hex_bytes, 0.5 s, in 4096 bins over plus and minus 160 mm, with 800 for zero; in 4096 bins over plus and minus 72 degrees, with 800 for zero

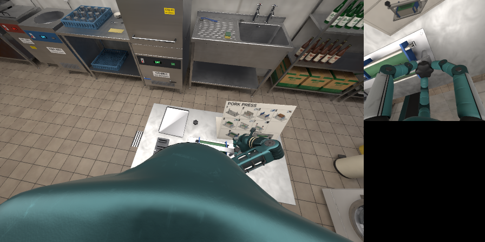R 337 721 200, 0 100 0, 45 0 -89, 36, tips 0 -26 152, 23 13 152, -23 13 152. Base. Camera 865, 0 88 48, 100 0 0

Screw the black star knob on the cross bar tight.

7FF805807802801B55DEB80080F7FD7F27F97FD8057F67FF800800800
